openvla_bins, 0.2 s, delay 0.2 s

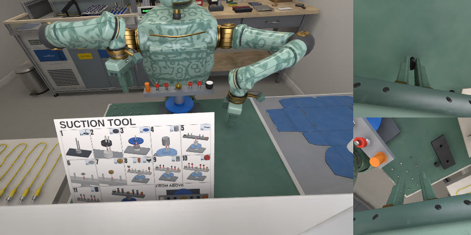R -189 -123 665, 4 72 70, -32 67 -67, 30. L 230 19 725, 4 72 69, -32 66 -68, 11. Base. Camera 577, -5 -72 -70

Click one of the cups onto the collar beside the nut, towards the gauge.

128 128 128 128 128 128 69 112 98 111 128 128 128 0 128 128 128
